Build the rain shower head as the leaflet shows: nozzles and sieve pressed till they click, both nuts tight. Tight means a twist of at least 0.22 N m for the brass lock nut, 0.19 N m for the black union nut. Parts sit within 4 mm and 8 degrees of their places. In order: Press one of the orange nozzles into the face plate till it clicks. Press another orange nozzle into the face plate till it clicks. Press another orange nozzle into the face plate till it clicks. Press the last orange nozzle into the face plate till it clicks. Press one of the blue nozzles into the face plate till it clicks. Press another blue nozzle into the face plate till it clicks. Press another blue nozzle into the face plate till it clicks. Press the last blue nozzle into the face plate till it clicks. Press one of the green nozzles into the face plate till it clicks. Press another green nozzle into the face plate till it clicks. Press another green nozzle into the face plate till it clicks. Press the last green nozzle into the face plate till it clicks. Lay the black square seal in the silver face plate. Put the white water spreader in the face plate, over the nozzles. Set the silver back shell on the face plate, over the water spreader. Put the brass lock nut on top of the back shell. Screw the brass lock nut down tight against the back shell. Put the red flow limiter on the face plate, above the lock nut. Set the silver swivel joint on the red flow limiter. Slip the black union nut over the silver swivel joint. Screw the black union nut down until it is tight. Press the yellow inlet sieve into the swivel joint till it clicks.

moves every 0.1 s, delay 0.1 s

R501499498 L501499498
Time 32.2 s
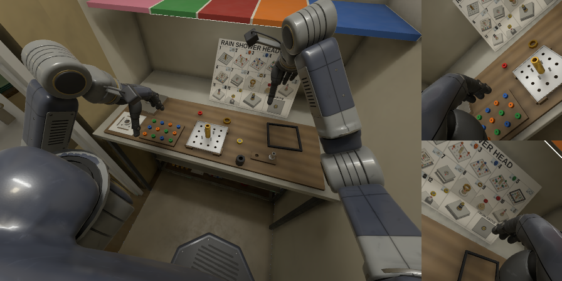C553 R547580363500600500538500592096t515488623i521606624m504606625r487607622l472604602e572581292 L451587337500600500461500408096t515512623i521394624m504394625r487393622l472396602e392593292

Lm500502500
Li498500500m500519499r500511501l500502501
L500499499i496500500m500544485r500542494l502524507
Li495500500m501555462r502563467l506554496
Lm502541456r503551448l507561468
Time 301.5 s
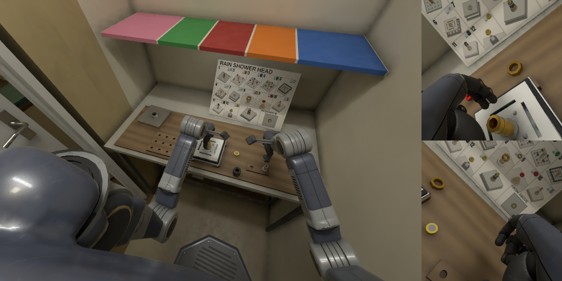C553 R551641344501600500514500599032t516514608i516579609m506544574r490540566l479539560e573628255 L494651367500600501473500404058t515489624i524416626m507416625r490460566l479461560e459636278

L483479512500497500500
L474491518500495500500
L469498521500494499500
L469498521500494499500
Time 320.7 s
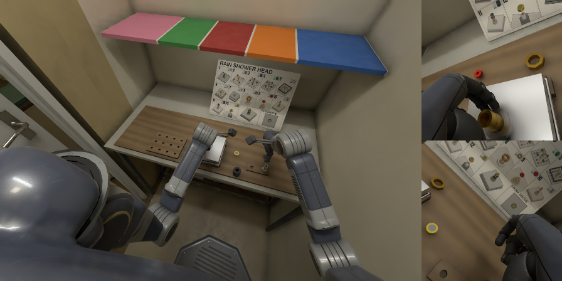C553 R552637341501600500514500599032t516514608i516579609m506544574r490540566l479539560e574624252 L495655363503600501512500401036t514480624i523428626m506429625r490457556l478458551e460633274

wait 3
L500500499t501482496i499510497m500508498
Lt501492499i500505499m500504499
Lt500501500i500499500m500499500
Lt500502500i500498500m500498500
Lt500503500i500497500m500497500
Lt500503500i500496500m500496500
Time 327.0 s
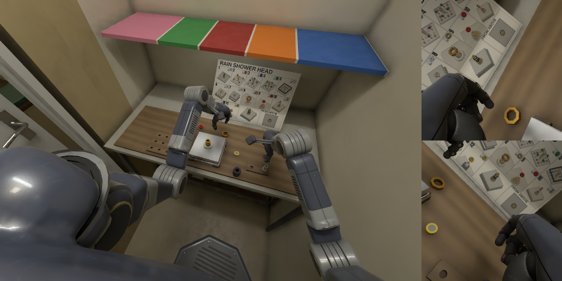C553 R551641344501600500514500599032t516514608i516579609m506544574r490540566l479539560e573628255 L510644385500600499420500440032t515486624i515421625m506457575r490460566l479461559e465626305

L509499510500516500500
L509501509500516500500
L508506507500515500500
L505515505501513500500
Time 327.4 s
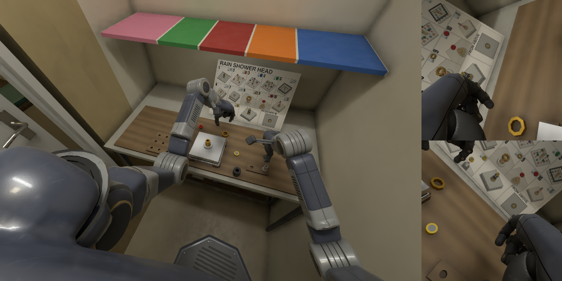C553 R551641344501600500514500599032t516514608i516579609m506544574r490540566l479539560e573628255 L514645390500600499407499462032t515486624i515421625m506457575r490460566l479461559e466619313

L503523503501511500500
L503528502500510500500
L503527502500510500500
L503522502501508499500
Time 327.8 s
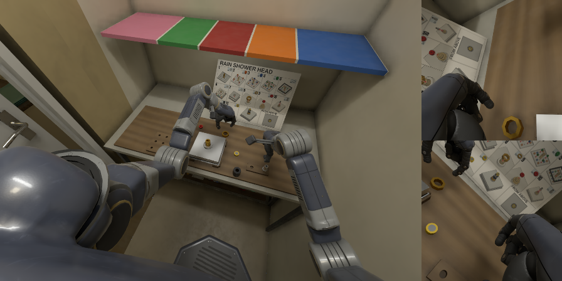C553 R551641344501600500514500599032t516514608i516579609m506544574r490540566l479539560e573628255 L516656392499600500402499479032t515486624i515421625m506457575r490460566l479461559e467616317

L502515501501505499500
L501507500500503500500
hold
hold
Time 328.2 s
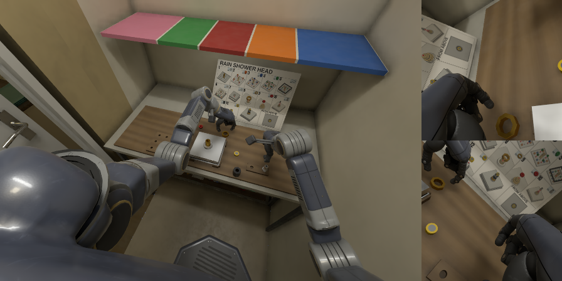C553 R551641344501600500514500599032t516514608i516579609m506544574r490540566l479539560e573628255 L516662393500600500401500486032t515486624i515421625m506457575r490460566l479461559e468613319

hold
L500503498t500497500i500503500m500500499
L501508498t500493499i500507499m500500498r500500499l500499499
L501509498t500497500i500502500m500500499r500499500l500499500
L501508499t500501500m500500501r500500501l500500501
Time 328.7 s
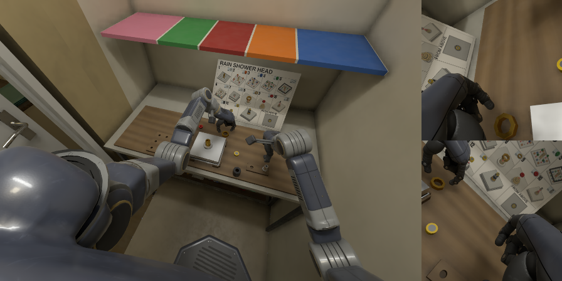C553 R551641344501600500514500599032t516514608i516579609m506544574r490540566l479539560e573628255 L517664392500600500401500486028t515483624i515424625m506456574r490460566l479461559e468613319

L501507498m500500501r500500501
L501506498
hold
hold
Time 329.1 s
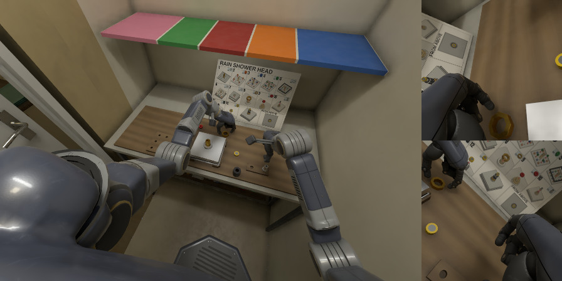C553 R551641344501600500514500599032t516514608i516579609m506544574r490540566l479539560e573628255 L517667392500600500401500486028t515484624i515423625m506457574r490460566l479461560e468613319

L499499499
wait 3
L500499499
L501500499
L501501499
